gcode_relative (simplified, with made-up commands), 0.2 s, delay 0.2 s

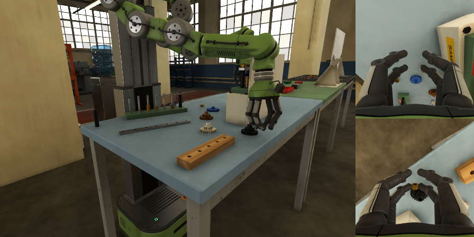R 666 -34 908, 12 -8 -99, -56 -83 0, 11, tips 18 -13 147, 18 13 147, -18 15 147, -18 -14 147. L 365 397 1005, 0 0 -100, 92 -38 0, 30, tips 18 23 147, 18 -23 147, -18 -23 147, -18 23 147. Base. Camera 903 -686 1118, -68 68 -27, 71 70 -3

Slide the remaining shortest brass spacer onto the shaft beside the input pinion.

T1 G91 G1 X-12.4 Y-16.1 Z4.6 A-0.7 B-1.6 C1.6 S11.0
T1 M100 (middle) 0.0 -1.0 -1.0
T2 G91 G1 X0.0 Y0.0 Z0.0 A0.0 B0.0 C0.0 S29.8
